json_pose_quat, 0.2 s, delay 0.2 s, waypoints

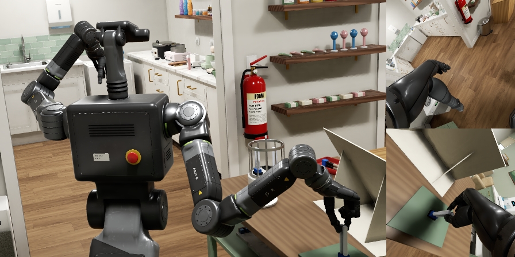R -210 -656 998, -17 -11 -98, 53 -85 0, 1, tips 15 34 124, 16 57 126, 7 43 73, -10 41 65, -21 39 59. L 466 218 1311, 0 0 -100, -100 0 0, 96, tips 15 12 123, 21 -106 124, 4 -106 125, -13 -107 122, -28 -104 102. Base. Camera -1538 -547 1625, 95 20 -25, 19 -98 -7
{"right": {"position": [-0.210, -0.656, 0.998], "rotation": [0.029, 0.956, 0.275, -0.099], "gripper": 0.001, "thumb": [0.015, 0.034, 0.124], "index": [0.016, 0.057, 0.126], "middle": [0.007, 0.043, 0.073], "ring": [-0.010, 0.041, 0.065], "little": [-0.021, 0.039, 0.059]}, "left": {"position": [0.466, 0.218, 1.311], "rotation": [0.002, -0.707, 0.707, -0.001], "gripper": 0.096, "thumb": [0.015, 0.012, 0.123], "index": [0.021, -0.106, 0.124], "middle": [0.004, -0.106, 0.125], "ring": [-0.013, -0.107, 0.122], "little": [-0.028, -0.104, 0.102]}, "base": [0.000, 0.000, 0.000]}

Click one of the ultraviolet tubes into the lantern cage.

{"right": {"position": [-0.195, -0.650, 1.030], "rotation": [0.032, 0.958, 0.268, -0.098], "gripper": 0.000, "thumb": [0.016, 0.046, 0.120], "index": [0.018, 0.045, 0.121], "middle": [0.007, 0.043, 0.069], "ring": [-0.010, 0.041, 0.060], "little": [-0.020, 0.040, 0.055]}, "left": {"position": [0.466, 0.217, 1.311], "rotation": [0.000, -0.707, 0.707, 0.000]}}
